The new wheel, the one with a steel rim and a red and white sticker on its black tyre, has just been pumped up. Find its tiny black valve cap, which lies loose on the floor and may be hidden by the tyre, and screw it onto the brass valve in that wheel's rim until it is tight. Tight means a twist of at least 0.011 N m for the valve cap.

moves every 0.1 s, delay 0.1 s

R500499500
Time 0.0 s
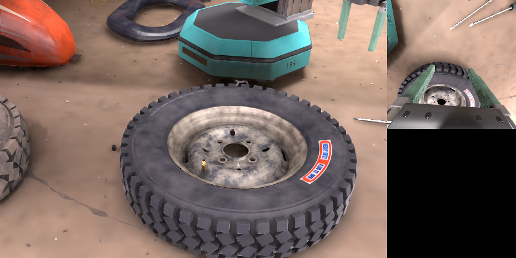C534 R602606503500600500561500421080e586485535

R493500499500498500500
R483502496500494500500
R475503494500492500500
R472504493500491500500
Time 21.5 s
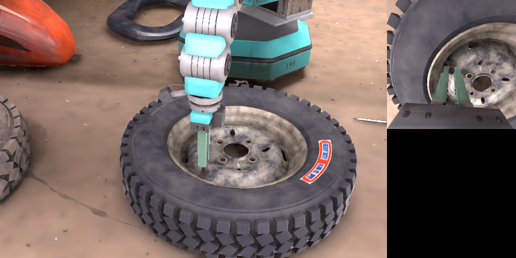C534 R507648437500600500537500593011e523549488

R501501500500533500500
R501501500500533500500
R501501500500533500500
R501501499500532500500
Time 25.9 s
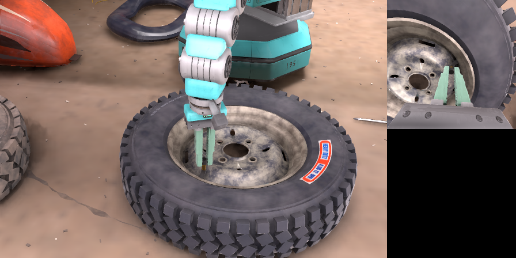C534 R507649436500600500401500485011e525554489

R499499500499518500500
R499499500499511500500
hold
hold
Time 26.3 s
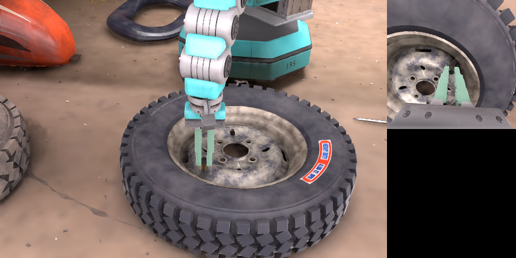C534 R507649436501600500400501502011e525554490

R500499500500500500511
hold
hold
hold
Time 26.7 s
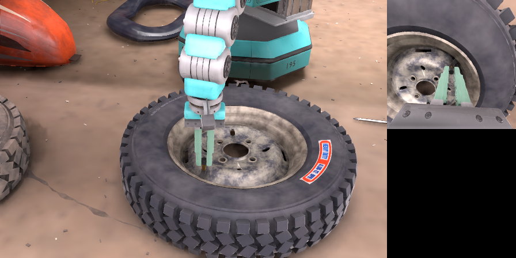C534 R507649436501600500400501503019e525555490

hold
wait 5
R500499501
hold
hold
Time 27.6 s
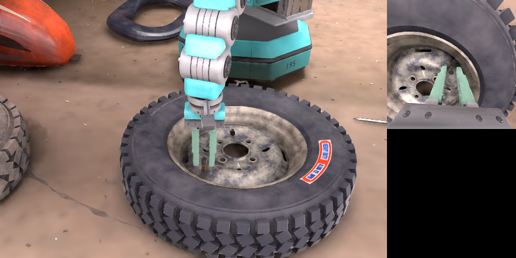C534 R507649436501600500400501502022e525554490

hold
R500498500500488500500
R500498500500476500500
R500499500500470500500
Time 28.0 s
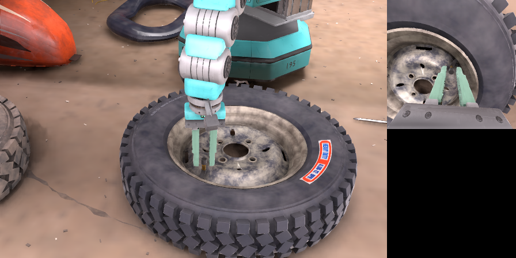C534 R507649436501600500402501479022e525554489

R500499500499468500500
R500498500499466500500
R501498500500463500500
R499498501500461500500
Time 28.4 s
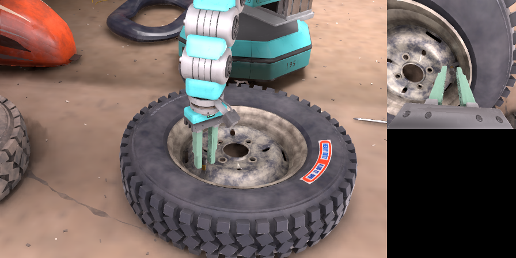C534 R507649436500600500422500437022e523550488

R501498501500460500500
R501498501500458500500
R500498500499456500500
R499498499499455499500
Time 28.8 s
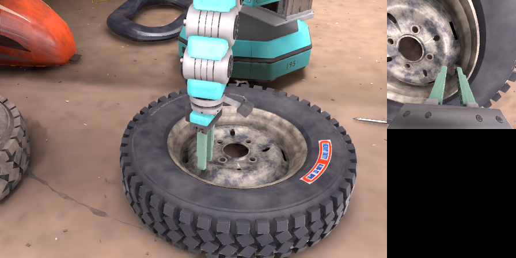C534 R508649436500600500475499403022e520546487

R499499500500454499500
R500499501500453500500
R500499501500452500500
R500499500500451500500
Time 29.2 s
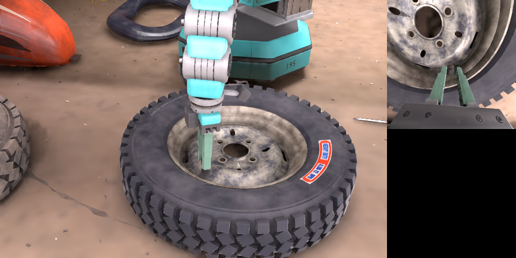C534 R507649436500600500544500410022e516544487

R500499500500451499500
R500498501500450499500
R500498501500450500500
R500499501500450500500
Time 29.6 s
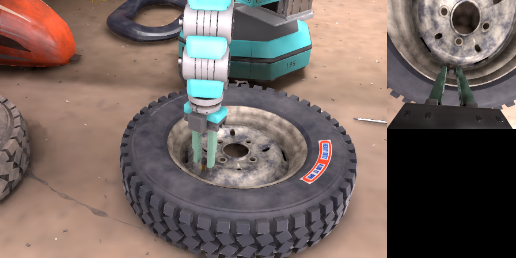C534 R507648436500600500594500465022e512545488

R500500501500449499500
R500499500500450499500
R500497498499450500500e494509504
R500498499499451500500
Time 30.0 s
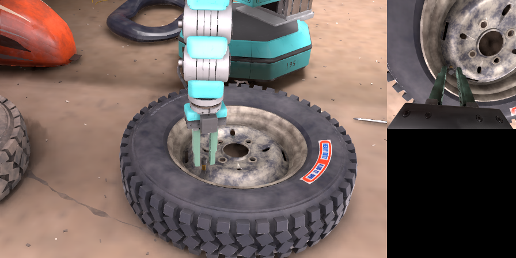C534 R508648436500600500592500539022e509549490

R500499500500451500500
R500500500500452499500
R500499500499453499500
R500497500499454500500
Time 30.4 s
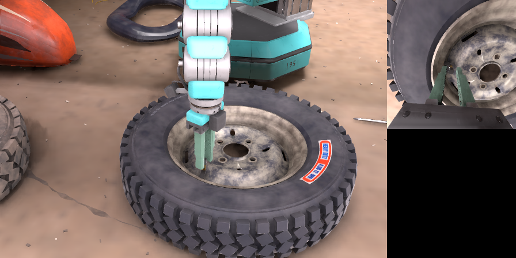C534 R508648436501600500543500590022e506554493

R500499501500456500500
R502500500500457500500
R500500499499459500500
R499498499499461500500
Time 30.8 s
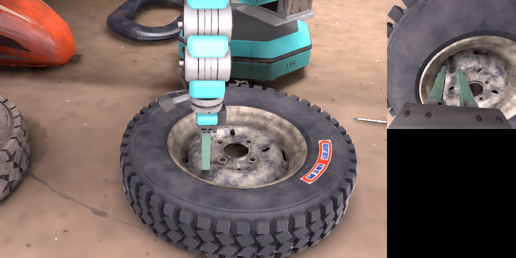C534 R508649436500600500479500598022e506557494

R499498500500462500500
R500498501500464500500e504483492
R500499502500467500500
R500496500499469500500
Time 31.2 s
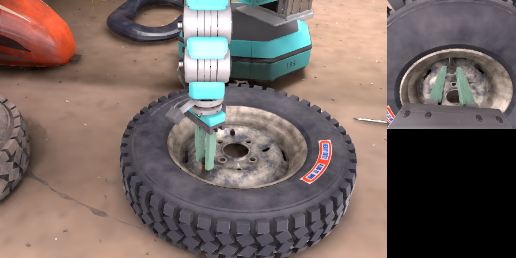C534 R507648437500600500432500573022e507553492

R500498500499473500500
R500498501500484500500
Re505494494
R501500500
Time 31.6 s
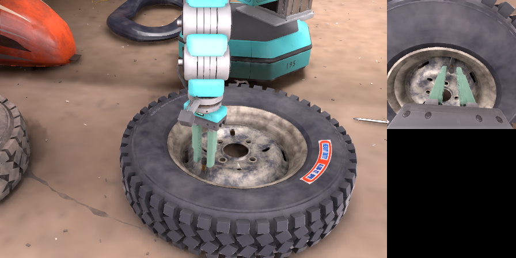C534 R508648437501600500415500553022e507553492

hold
R500499499499500500500
R499497500499500500497
R499498499
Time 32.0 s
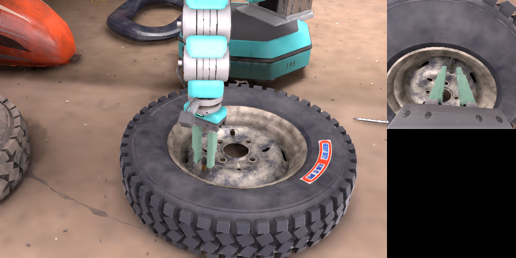C534 R507648437500600500415500553022e507552492

R500499499500500500500
R500499499500500500496
hold
R500499500500500500497
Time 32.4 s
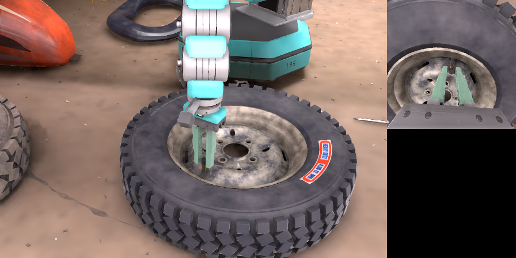C534 R507648436501600500415500553018e507552492

hold
R500499501500500500497
hold
R500498500500500500497
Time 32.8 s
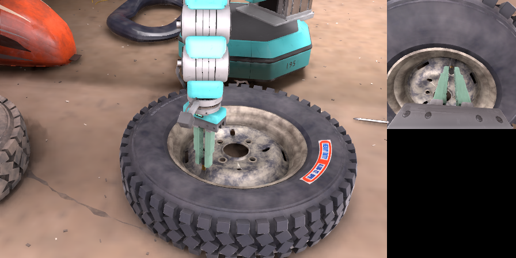C534 R507649436501600500415500553012e507553492

hold
hold
R500498500499509500496
R500498500499518501508
